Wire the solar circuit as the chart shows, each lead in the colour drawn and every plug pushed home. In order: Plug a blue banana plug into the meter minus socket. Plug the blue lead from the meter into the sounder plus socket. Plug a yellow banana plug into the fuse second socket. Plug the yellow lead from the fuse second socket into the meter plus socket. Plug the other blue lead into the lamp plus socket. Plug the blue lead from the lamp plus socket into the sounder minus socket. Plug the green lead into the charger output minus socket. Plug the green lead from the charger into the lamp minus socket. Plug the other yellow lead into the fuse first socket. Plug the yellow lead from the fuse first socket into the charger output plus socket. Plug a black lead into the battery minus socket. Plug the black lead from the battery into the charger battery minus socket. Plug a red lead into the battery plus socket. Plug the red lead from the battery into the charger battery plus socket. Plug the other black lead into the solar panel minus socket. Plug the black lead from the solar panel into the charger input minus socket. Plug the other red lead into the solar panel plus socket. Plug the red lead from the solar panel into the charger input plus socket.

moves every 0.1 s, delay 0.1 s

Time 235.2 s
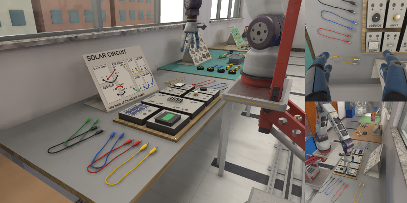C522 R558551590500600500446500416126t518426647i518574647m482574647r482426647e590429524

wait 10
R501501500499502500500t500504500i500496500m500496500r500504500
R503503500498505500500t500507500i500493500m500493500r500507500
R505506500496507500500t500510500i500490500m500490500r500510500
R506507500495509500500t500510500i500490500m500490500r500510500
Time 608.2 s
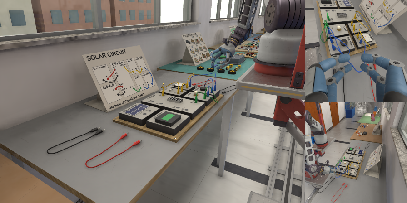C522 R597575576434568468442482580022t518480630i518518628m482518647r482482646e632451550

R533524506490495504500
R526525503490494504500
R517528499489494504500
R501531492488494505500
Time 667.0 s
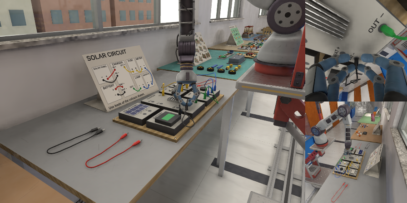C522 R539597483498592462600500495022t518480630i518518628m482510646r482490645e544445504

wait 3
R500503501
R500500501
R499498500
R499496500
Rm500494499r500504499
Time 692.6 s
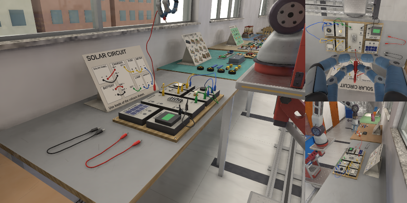C522 R517505503506600500454503411022t518480630i518518628m482510644r482487645e592402470

R501522498509487496500
R502521497510484496500
R502518497510483497500
R502516497510483497500
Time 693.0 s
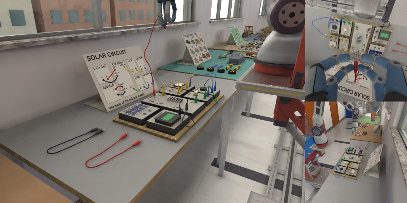C522 R518514503511598514473516405022t518480630i518518628m482510644r482487645e588403468

R501514497510483498500
R500514497510483498500
R500514497509482498500
R500515497508482497500
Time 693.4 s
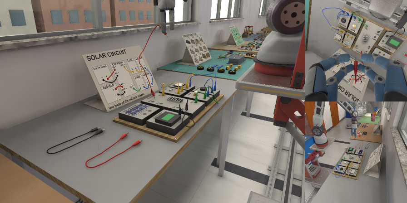C522 R518519502508595530497530405022t518480630i518518628m482510644r482487645e586403466

R501515497507482497500
R501515497507482497500
R500515497507481498500
R500515497506481498500
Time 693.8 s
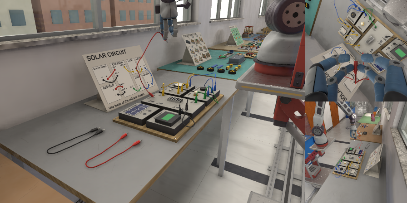C522 R518525501503591541522539411022t518480630i518518628m482510644r482487645e584403464

R500515496505481498500
R501515495504481497500
R502516495504481497500
R502517494503481497500
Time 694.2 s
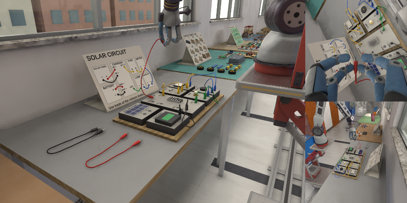C522 R518532500494588547546544423022t518480630i518518628m482510644r482487645e582404463

R502517493502481497500
R503517493501481496500
R503517492500480496500
R503517492500480496500
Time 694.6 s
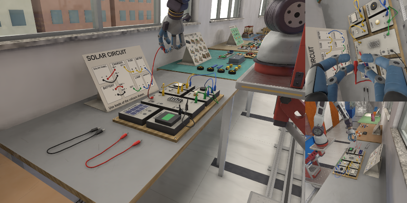C522 R519539497486587547567543440022t518480630i518518628m482510644r482487645e580405462

R504517491499481496500
R504519491498481496500
R504519492497481496500
R504520491496481495500
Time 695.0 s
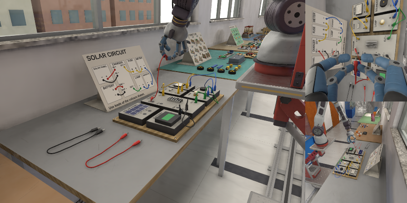C522 R520546493479589540584538460022t518480630i518518628m482510644r482487645e576407463

R504520491495481495500
R503523489494482495500
R503524489492484496500
R503526489489488496500
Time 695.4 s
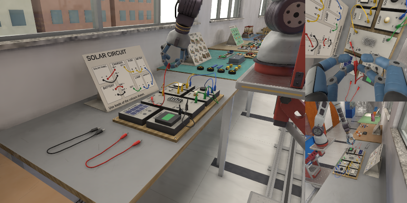C522 R522555489477593528594529481022t518480630i518518628m482510644r482487645e571410466

R504526490485492496500
R502527490483497496500
R500526491481499497500
R498526491480499498500
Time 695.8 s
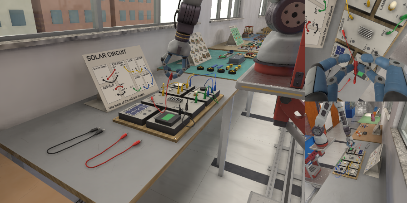C522 R523566484480598507597520484022t518480630i518518628m482510644r482487645e562416474

R495525491480498498500
R493526490480496498500
R493526490481494498500
R495526491481492497500
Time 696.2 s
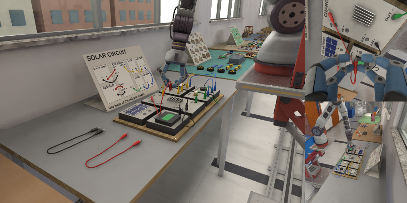C522 R521576479484596479598513484022t518480630i518518628m482510644r482487645e552426485

R498525491482491497500
R501525494485493497500
R503524495488495497500
R503521497492497498500
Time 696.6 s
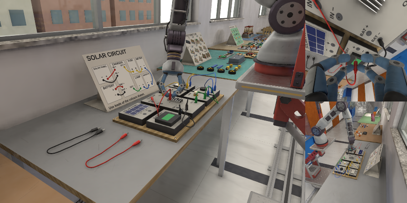C522 R521587475492590456600505492022t518480630i518518628m482510644r482487645e543440495

R502517498496498499500
R501512499498499500500
R500509500
hold
